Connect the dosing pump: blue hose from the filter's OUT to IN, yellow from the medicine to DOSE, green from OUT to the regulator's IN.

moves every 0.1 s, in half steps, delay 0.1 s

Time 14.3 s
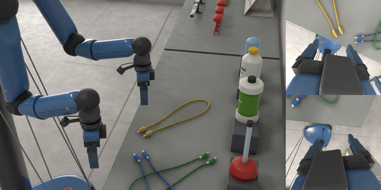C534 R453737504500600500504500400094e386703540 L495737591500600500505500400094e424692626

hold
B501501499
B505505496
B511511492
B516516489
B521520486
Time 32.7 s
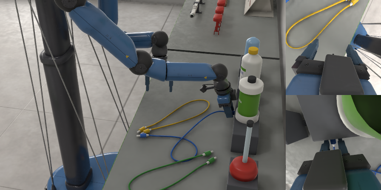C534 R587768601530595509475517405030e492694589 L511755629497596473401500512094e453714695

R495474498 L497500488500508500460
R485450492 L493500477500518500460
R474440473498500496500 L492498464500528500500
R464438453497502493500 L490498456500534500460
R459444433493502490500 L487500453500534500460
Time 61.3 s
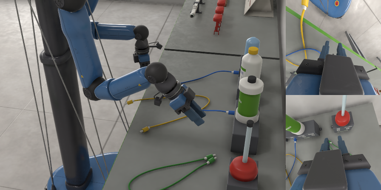C534 R545718525566573483475500403030e449713575 L493765679505600501484500599028e416702703

L477506498501514497500
L491502500500506500500
hold
hold
hold
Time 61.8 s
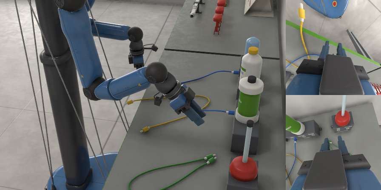C534 R545718525566573483475500403030e449713575 L489766679507600501493500600028e412698709

B500497500
L498500501 B500488500
B500476500
R498502492500500500500 B499465500
B499458500
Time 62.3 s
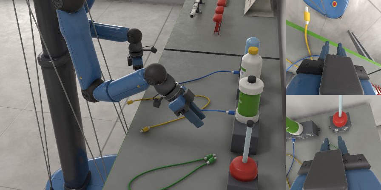C534 R544717520566573482475499403030e447713570 L488767673507600500493500600028e411698704

B499455500
B499457501
B499463501
B500473500
B500485500
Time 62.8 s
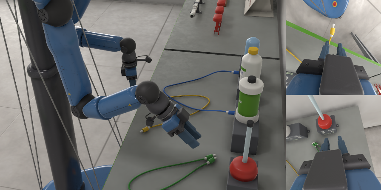C534 R537718496566573483475500403030e441713547 L481766649507600501493499600028e404698681

hold
hold
hold
hold
hold
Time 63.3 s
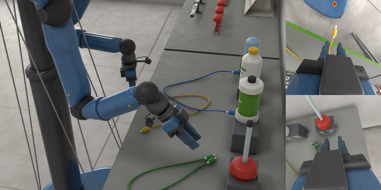C534 R537717495566573483475500403030e441713544 L481767649507600501493500600028e403698678

hold
hold
hold
hold
L494520501
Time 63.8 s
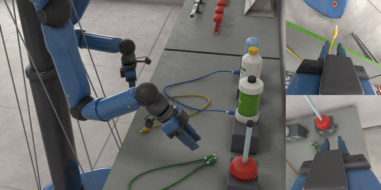C534 R537718494566573483475500403030e440713544 L481766648507600501493500600028e403698678

L488540499499500503500
L487550500
L487550500499500503500
L489548501
L496542502
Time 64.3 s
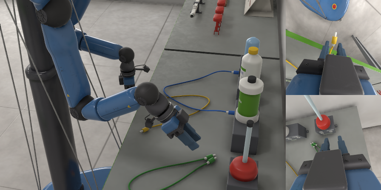C534 R537718494566573483475500403030e440713544 L478778648505600500493500600028e404698678

L498528501
L498514501
hold
L500502500
hold
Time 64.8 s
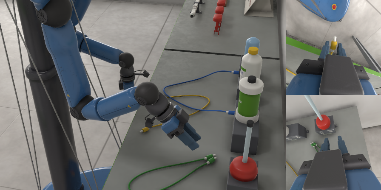C534 R537717494566573483475500403030e441713544 L477784648505600500493500600028e405699678

L500500500500500500472
L500498500
hold
hold
hold
hold
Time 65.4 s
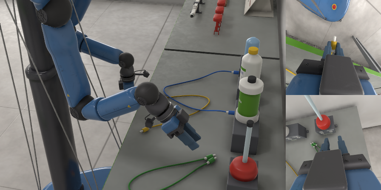C534 R537717494566573483475500403030e440713544 L477784648505600500493500600016e405699678

L500488500
L500470500
L506452499
L515440499
L518442500
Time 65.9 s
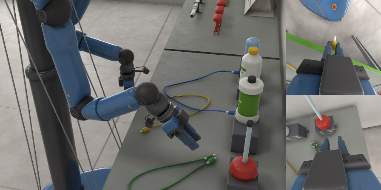C534 R537717494566573483475500403030e440713544 L478777648505600500493500600016e404698678

L515454499
L509472500
L504488500
hold
hold
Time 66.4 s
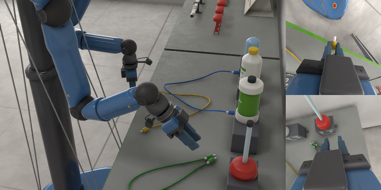C534 R537718494566573483475500403030e440713544 L481767648505600500493500600016e404699676

hold
L513498500501490502500
L527498501501480502500
L537498498499470503500
L543498497500466504500
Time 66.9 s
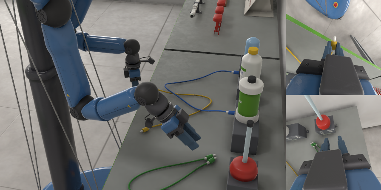C534 R537717494566573483475500403030e440713544 L485767648503600501483500598016e406701673

L546496498500464504500
L547494500499464503500
L547496500499464503500
L546496498499464503500
L544498499497464504500
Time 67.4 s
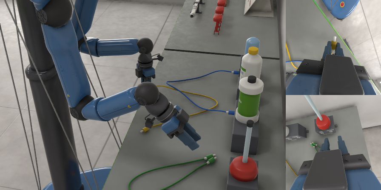C534 R537717494566573483475500403030e441713544 L498766648500600500450500587016e419708665

L544498499497464504500
L546496498497464504500
L546496498497464504500
L546496498496464502500
L546496498498464501500
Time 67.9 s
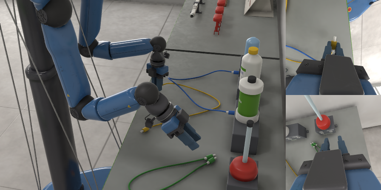C534 R537718494566573483475500403030e440713544 L510765647497600496423500564016e432712661

L544496499498464501500
L546496498496464502500
L546494498496464502500
L546494498496464502500
L546496498496464500500
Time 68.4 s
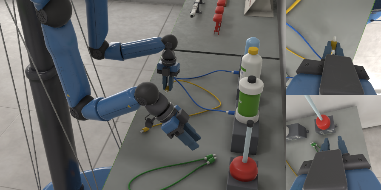C534 R537717494566573483475500403030e440713544 L523764647497600492406500534016e444714659

L546496498496464500500
L544496499496464500500
L546496498496464500500
L546496498497464499500
L546496498497464499500
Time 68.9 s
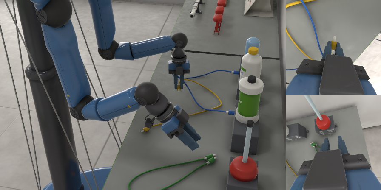C534 R537717494566573483475500403030e440713544 L536763646500599487400500499016e455715658

L546496498496464500500
L546496498496464500500
L547496500496464497500
L547496500496464497500
L544496499496464497500
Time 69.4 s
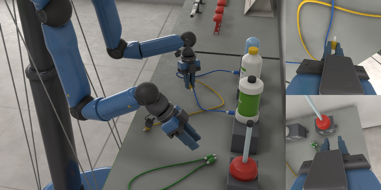C534 R537718494566573483475500403030e440713544 L549763646506599485406500465016e465714657

L546496498496462497500
L546496498496464497500
L546494498496464497500
L544496499496464497500
L545496501498464496500
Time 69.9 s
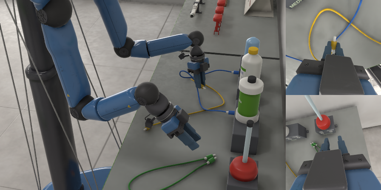C534 R537718494566573483475500403030e440713544 L562761646513598485425500434016e473712657

L547496500498464496500
L546496498498464496500
L546496498497464495500
L546496498497464495500
L547498500498464496500
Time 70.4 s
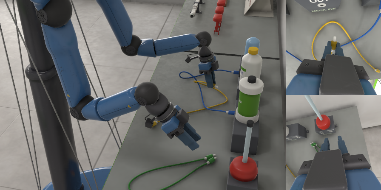C534 R537718494566573483475500403030e440713544 L575761646521597489452500412016e481710657

L548504499498466496500
L547524497498474496500
L544542495499484498500
L529534495501492497500
L512516497
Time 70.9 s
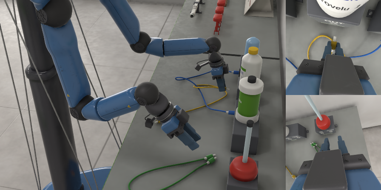C534 R537718494566573483475500403030e440713544 L587767645525596493475500403016e492706655

hold
hold
hold
L500500500
hold
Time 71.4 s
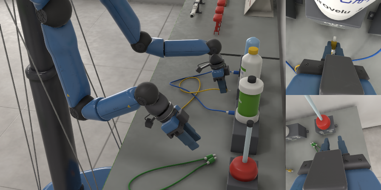C534 R537717494566573483475500403030e440713544 L588768645527596494475500403016e493705655

hold
L503500501
L512500503
L525500506498500501500
L530500503
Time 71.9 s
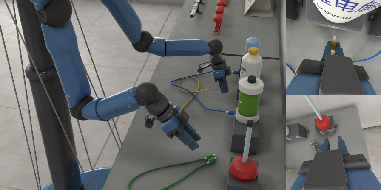C534 R537717494566573483475500403030e441713544 L590768645526596493475500403016e494705655

L529500501
L523500498
L520498495
L520496495
L530496493
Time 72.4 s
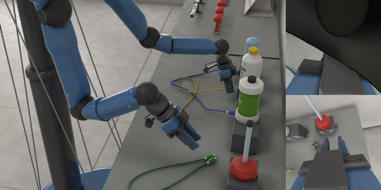C534 R537717495566573483475500403030e441713544 L595769645524597493475499403016e502700655

L538496491
L544496490
L546498489
L544498490
L539498493
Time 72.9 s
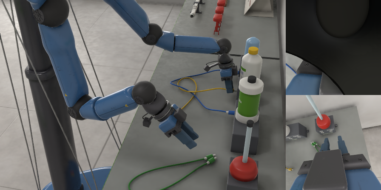C534 R536717495566573483475500403030e440713544 L595769645521598494475499403016e506697654

L532498494
L529498495
L526498494
L526498494
hold
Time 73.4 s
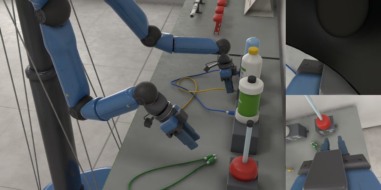C534 R536717495566573483475500403030e441713544 L595769645523597493475499403016e504699654

hold
L513498496
L500498500
L487496502
L474496501
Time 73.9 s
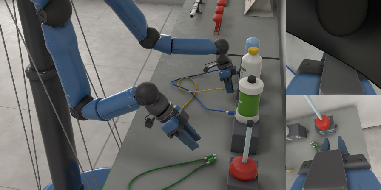C534 R537718494566573483475500403030e441713544 L595769645526596493475499403016e501700654

L466496498
L469496495
L480498496
L492500497
hold
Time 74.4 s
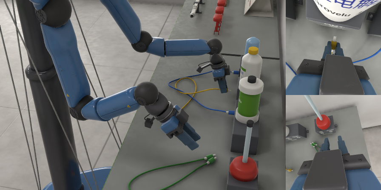C534 R537717494566573483475500403030e441713544 L588768645526596493475500403016e494705655

hold
hold
L497498499
hold
hold
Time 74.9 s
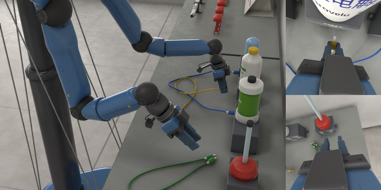C534 R537717494566573483475500403030e441713544 L588768644526596493475499403016e493705655

hold
hold
hold
hold
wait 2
L513500505
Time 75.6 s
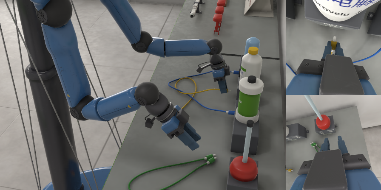C534 R537718494566573483475500403030e441713544 L588768644526596493475499403016e493705655

L527502509
L530500508
L526500503
L522500500
L521498497
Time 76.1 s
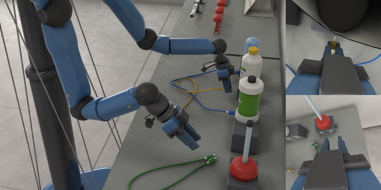C534 R537718494566573483475500403030e440713544 L594768646526596493475499403016e499702655

L522498494
L530496493
L538496491
L546496489
hold
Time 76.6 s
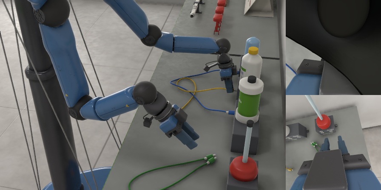C534 R536717495566573483475500403030e440713544 L596769646522597494475499403016e505697654

hold
L540498492
L534498493498500487500
L530498493
L526498494
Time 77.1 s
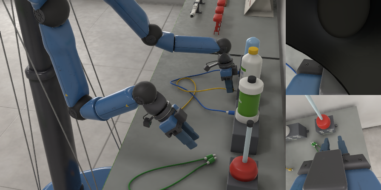C534 R536717495566573483475500403030e440713544 L596769646522597494476499403016e505698654

hold
hold
hold
L514496496
L501496497
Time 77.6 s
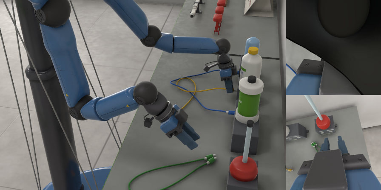C534 R536717495566573483475500403030e441713544 L596769646523597494476500403016e504699654

L488496499
L476496500
L466496498
L467494496
L478496495
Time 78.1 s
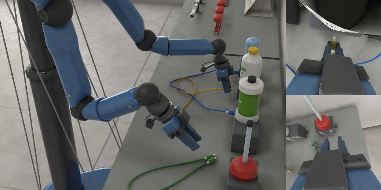C534 R538718494566573483475500403030e441713544 L592768645526596493475500403016e496704655

L491500495
hold
hold
hold
L498498501
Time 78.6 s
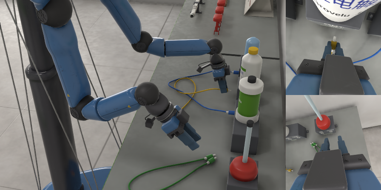C534 R537718494566573483475500403030e440713544 L589768645526596493475500403016e493705655

hold
hold
hold
hold
hold
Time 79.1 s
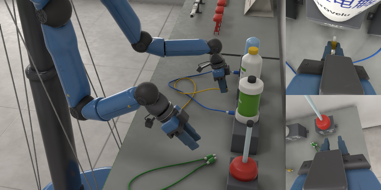C534 R537717494566573483475500403030e440713544 L588768645526596493475500403016e493705655

hold
hold
hold
L512500503
L525502506
L529502506
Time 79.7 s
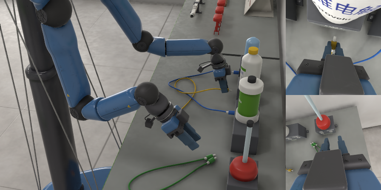C534 R537717494566573483475500403030e440713544 L590768645526596493475500403016e494704655

L526502503
L521500499
L520498495
L520498495
L524498495
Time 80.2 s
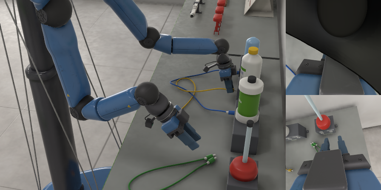C534 R537717495566573483475500403030e441713544 L596768645526596493475500403016e502700655

L526500494
L528500493
hold
hold
L511500499
